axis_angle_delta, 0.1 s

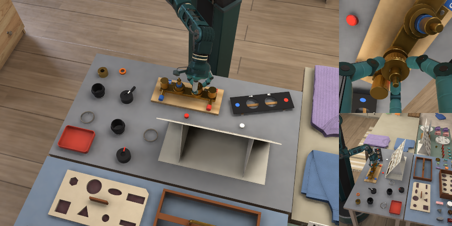R 198 265 81, 0 0 -100, -80 -60 0, 38, tips 0 -28 152, 24 14 152, -23 14 151. Base. Camera 807 928 1321, -30 -43 -85, -79 61 -3

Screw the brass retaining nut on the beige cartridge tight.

position: 0.0 -0.1 0.0; rotation: 0.01 0.00 -1.00 13.5; gripper: 2.3; thumb: 0.0 1.3 -0.5; index: -1.6 -0.9 -0.7; middle: 1.5 -0.8 -0.6
base: 0.0 0.0 0.0
